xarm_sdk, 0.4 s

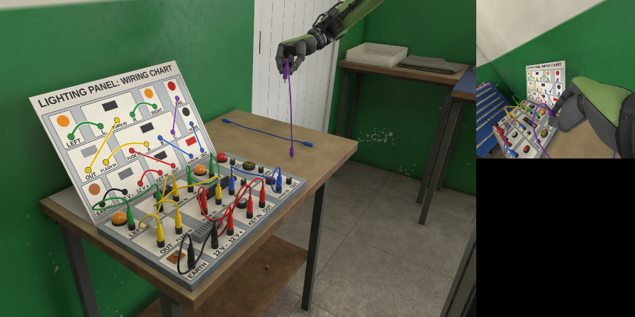R 337 -489 1071, 24 78 -58, 96 -27 3, 1, tips 16 36 123, 16 58 125, 6 46 62, -10 44 55. Camera 473 528 1332, 0 -88 -47, -100 0 1
arm.set_servo_cartesian([337.0, -488.9, 1071.1, 177.3, -54.3, 76.3])
arm.set_gripper_position(8)
arm.move_thumb(15.6, 35.8, 123.4)
arm.move_index(16.1, 57.9, 124.9)
arm.move_middle(6.5, 45.5, 62.2)
arm.move_ring(-10.1, 43.6, 55.5)

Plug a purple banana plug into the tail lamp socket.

arm.set_servo_cartesian([369.8, -467.7, 1041.6, 174.6, -59.8, 66.1])
arm.set_gripper_position(0)
arm.move_thumb(15.6, 45.7, 120.4)
arm.move_index(17.8, 47.0, 120.9)
arm.move_middle(6.4, 45.1, 62.7)
arm.move_ring(-10.1, 43.7, 55.4)
